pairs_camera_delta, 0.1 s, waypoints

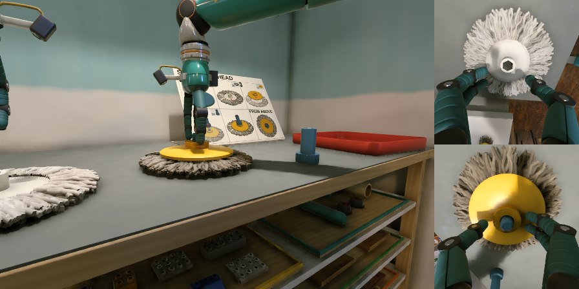R -43 -21 446, 0 99 14, -26 -13 96, 64, tips 0 -41 145, 12 40 146, -12 40 147. L -282 -30 244, -2 99 14, 55 13 -82, 64, tips 0 41 145, 12 -40 147, -12 -40 146. Base. Camera 105, 0 -99 -14

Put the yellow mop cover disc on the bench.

R: position x=+0 y=+5 z=+1 rotation rx=+0.1 ry=+0.0 rz=+0.1 grip=-1 thumb thumb_x=+0 thumb_y=+0 thumb_z=+0 index index_x=+0 index_y=+0 index_z=+0 middle middle_x=+0 middle_y=+0 middle_z=+0 | L: position x=+0 y=+0 z=+1 rotation rx=+0.5 ry=+0.1 rz=-0.6 grip=+1 thumb thumb_x=+0 thumb_y=+0 thumb_z=+0 index index_x=+0 index_y=+0 index_z=+0 middle middle_x=+0 middle_y=+0 middle_z=+0
